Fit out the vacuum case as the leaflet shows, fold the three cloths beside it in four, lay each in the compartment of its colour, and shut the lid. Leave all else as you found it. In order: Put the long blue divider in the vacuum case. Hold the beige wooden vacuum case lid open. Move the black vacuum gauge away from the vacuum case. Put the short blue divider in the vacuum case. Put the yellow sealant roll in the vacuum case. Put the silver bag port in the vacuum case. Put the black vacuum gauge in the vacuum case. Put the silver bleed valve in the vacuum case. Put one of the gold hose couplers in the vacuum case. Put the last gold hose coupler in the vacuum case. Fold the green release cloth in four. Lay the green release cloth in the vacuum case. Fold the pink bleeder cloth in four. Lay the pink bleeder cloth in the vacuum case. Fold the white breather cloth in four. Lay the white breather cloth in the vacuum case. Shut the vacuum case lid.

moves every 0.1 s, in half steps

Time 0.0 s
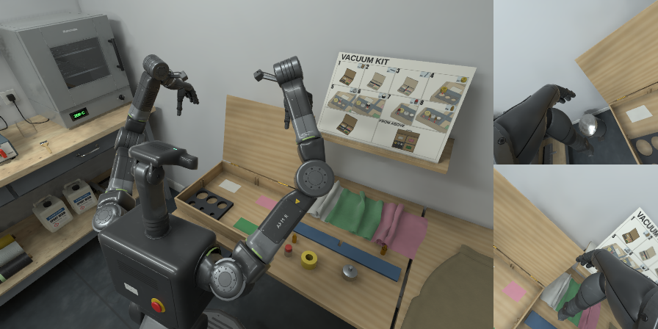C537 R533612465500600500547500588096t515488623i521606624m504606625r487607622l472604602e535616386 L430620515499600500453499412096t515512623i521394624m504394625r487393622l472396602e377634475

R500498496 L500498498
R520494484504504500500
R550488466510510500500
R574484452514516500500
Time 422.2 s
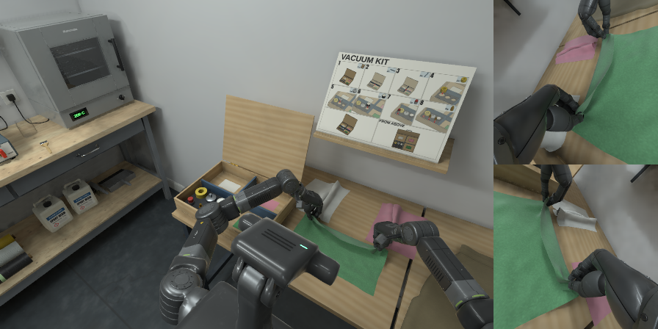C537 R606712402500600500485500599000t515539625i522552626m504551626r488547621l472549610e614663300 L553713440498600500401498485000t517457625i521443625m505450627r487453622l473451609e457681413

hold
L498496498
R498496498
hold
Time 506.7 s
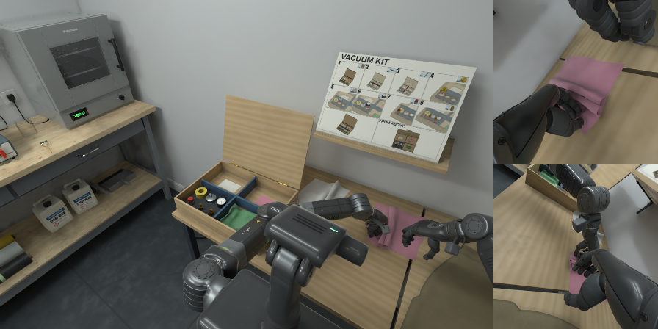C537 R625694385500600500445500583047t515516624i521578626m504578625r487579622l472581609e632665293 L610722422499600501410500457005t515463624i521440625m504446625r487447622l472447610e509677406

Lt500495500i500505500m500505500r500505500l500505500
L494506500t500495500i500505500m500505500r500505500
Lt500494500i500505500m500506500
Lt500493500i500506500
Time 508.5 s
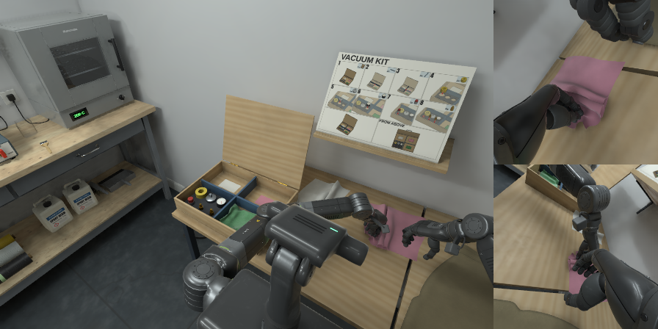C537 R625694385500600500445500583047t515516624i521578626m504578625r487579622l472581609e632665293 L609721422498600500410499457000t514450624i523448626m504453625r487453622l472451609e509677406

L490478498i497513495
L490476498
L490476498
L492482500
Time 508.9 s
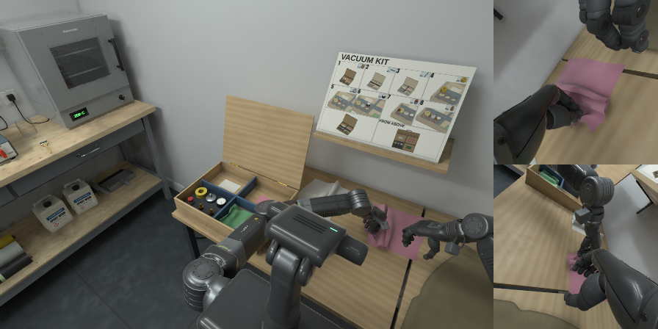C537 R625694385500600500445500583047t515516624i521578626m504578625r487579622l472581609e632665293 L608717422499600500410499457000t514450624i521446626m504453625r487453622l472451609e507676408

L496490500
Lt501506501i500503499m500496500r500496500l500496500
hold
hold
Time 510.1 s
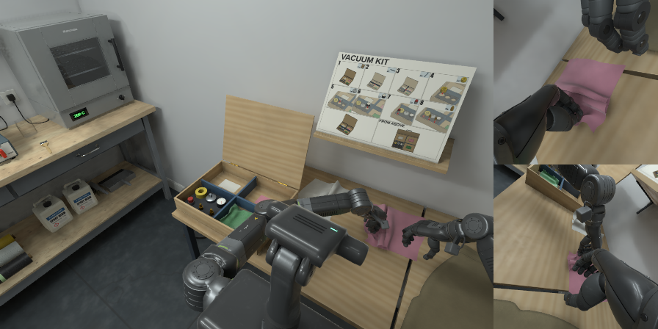C537 R625694385500600500445500583047t515516624i521578626m504578625r487579622l472581609e632665293 L608716422498600500410499457000t515452623i522447626m504452624r487449622l472447609e507675408

Lt502488495
Lt502490496i498510496
Lt502491496
hold
Lt502490496i498511496
Lt502488495m500502499
Li499512495
Lt502490496i499511496
hold
L490496500
L480494502m500501500
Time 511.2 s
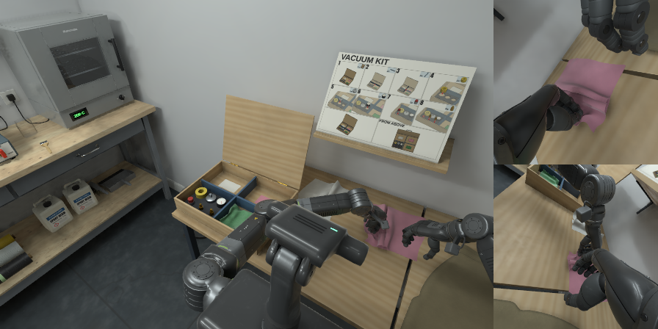C537 R625694385500600500445500583047t515516624i521578626m504578625r487579622l472581609e632665293 L608716422498600500410499457000t515452623i522446626m504452624r487449622l472447609e507675408

L474492504t502491496
L472490504
L472490504t502493497i498509496
L472492502t502492497
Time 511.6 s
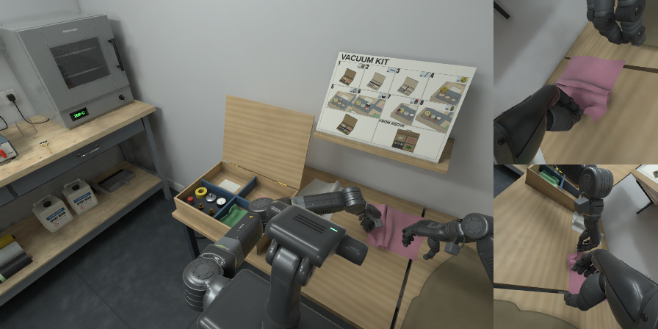C537 R625694385500600500445500583047t515516624i521578626m504578625r487579622l472581609e632665293 L602715423499600501410499457000t514452623i522447626m504452624r487449622l472447609e502676411

L472492504t502491496i499510496
L474490504t502489495i499512496m500501499
L474490504t502488495
L472492504
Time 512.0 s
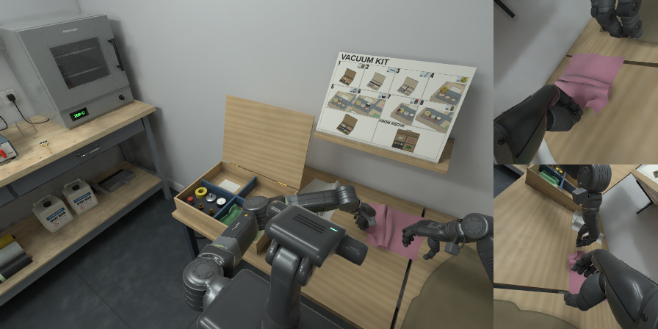C537 R625694385500600500445500583047t515516624i521578626m504578625r487579622l472581609e632665293 L597713424499600501410499457000t514451623i522447626m504452624r487449622l472447609e497676414

L472492504t502491496i498510496
L472492504t502492497
L472490502
L472490504t502490496i499511496e476492510
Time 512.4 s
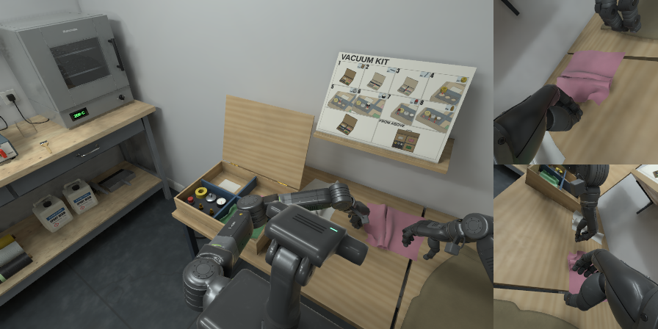C537 R625694385500600500445500583047t515516624i521578626m504578625r487579622l472581609e632665293 L592712425499600500410499457000t514452623i521446626m504452624r487449622l472447609e492676416

L472490504
L472490506
L478492504t502491496
L488496502
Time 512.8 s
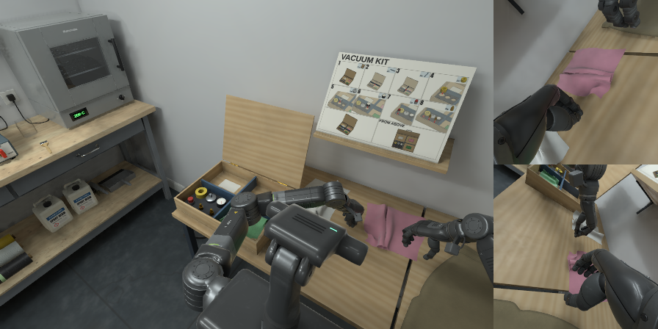C537 R625694385500600500445500583047t515516624i521578626m504578625r487579622l472581609e632665293 L587711426499600500410499456000t514451623i522446626m504452624r487449622l472447609e487675418

hold
hold
Lt502490496
hold
hold
hold
Lt502491496
hold
hold
Lt502490496
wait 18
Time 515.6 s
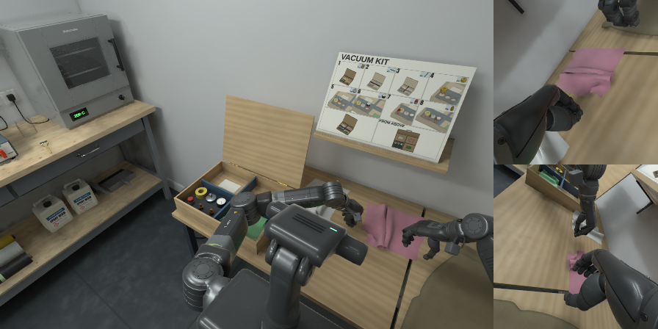C537 R625694385500600500445500583047t515516624i521578626m504578625r487579622l472581609e632665293 L587711426498600500410499457000t514451623i522446626m504452624r487449622l472447609e487675418

L520500494500498500500t502491496i499510496
L542504490t502502500i499501499m500492502r500492501l499492501
L556504486t501523503i501485501m499477503r500481501l498482502
L556504490t501534503i501476500m499470503r499470500l500473500
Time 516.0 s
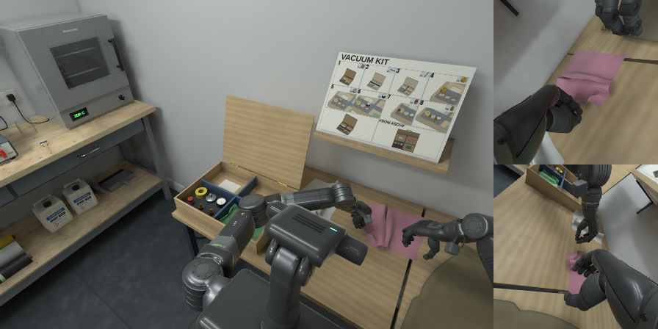C537 R625694385500600500445500583047t515516624i521578626m504578625r487579622l472581609e632665293 L596712424498600500410498456007t515461624i522440627m503439626r487437623l470435611e494675415

L556504490500498498500t500535501i500475499m500472500r501478499l501478499
L554504490i499482498m501483498l501486499
L552504488t500510499m501492499r501493499l501492499
L550504490
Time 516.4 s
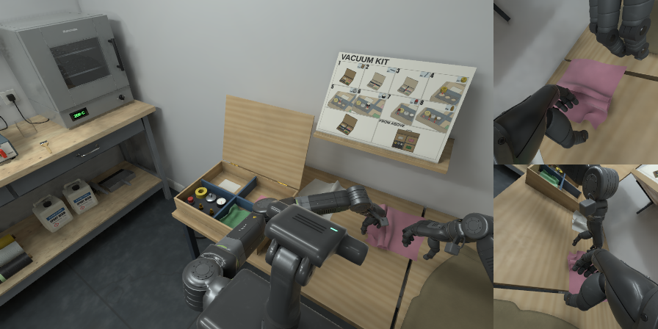C537 R625694385501600500445500583047t515516624i521578626m504578625r487579622l472581609e632665293 L608713422498600500411498455057t515489624i521417625m504417625r488418622l472416610e506674409

L530502494
hold
hold
L496498500
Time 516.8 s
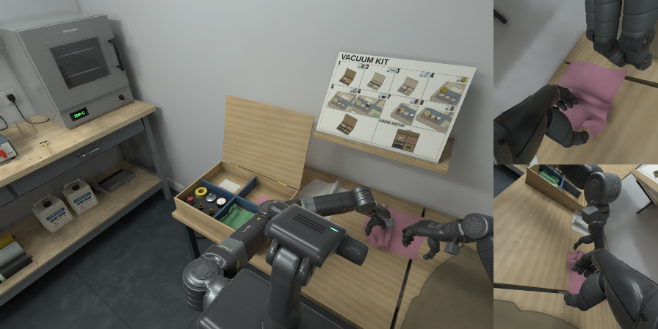C537 R625694385500600500445500583047t515516624i521578626m504578625r487579622l472581609e632665293 L610714422499600500411499455059t515490624i521417625m504416626r488416621l472414609e510674406

L498498498
L498504502500496502500
L494514510498492504500
L492520516496488506500
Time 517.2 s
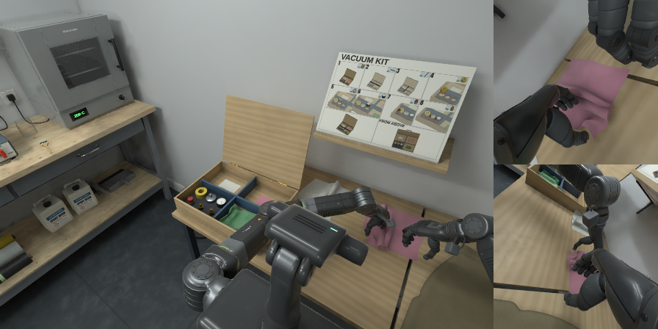C537 R625694385500600500445500583047t515516624i521578626m504578625r487579622l472581609e632665293 L610716423497600499412497452059t515490624i521417625m504416626r488416621l472414609e511674406

L490524518496488506500
L492524514498490504500
L494522506
L498514500
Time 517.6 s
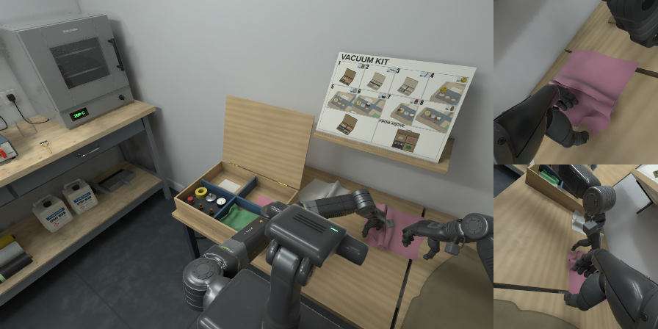C537 R625694385500600500445500583047t515516624i521578626m504578625r487579622l472581609e632665293 L609721426494600497415493447059t515490624i521417625m504416626r488416621l472414609e512675404

L498506500
hold
hold
hold
L496502498i500499501
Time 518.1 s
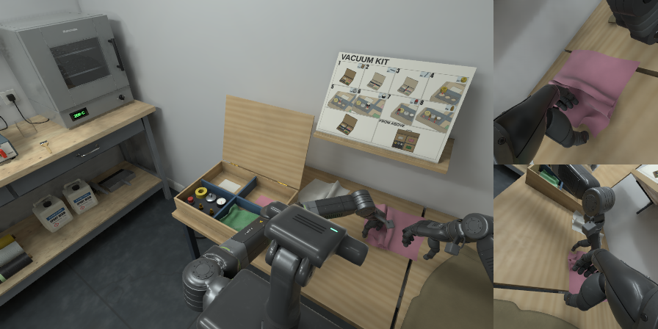C537 R625694385500600500445500583047t515516624i521578626m504578625r487579622l472581609e632665293 L609721426495600497415494447058t515490624i521417625m504417625r488416621l472414609e512676404

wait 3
Li499498500
hold
L496504500
L496504500i500498500
hold
hold
R500504506500508500500t500495500i500504500m500504500r500504500l500504500 L492504502
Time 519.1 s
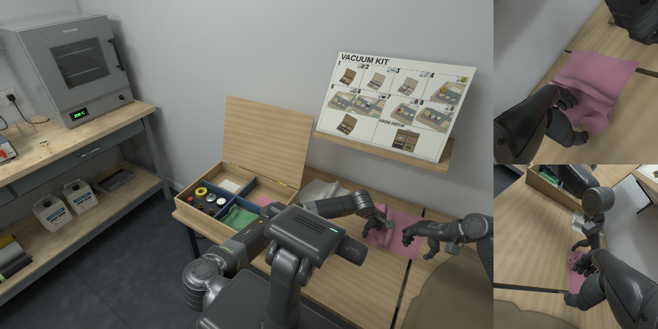C537 R625694385500600500445500583047t515516624i521578626m504578625r487579622l472581609e632665293 L609721425495600498415494447058t515490624i521417626m504417626r488416621l472414609e512676404

R502510514500516500500t500494500i500505500m500505500r500505500 L488504504i500497500
R504514518498520500500t500495500l500504500 L486504506
R504512518498522500500l500502500 L484504506m500500499
R504512518498522498500 L484504506
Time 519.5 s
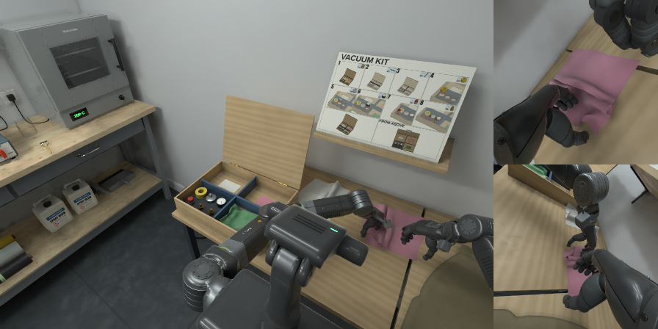C537 R627697389500600499456501590057t515511624i521583626m504583625r487583621l472586609e632666294 L608721426495600498415495447060t515490624i521414626m504416625r488416621l472414609e510676405

R504514516500522498500 L484504506i500501500
R504514516500520500500 L484504506
R504514518500520500500 L484504506i500503500m500500501
R504512518498520500500 L484504506
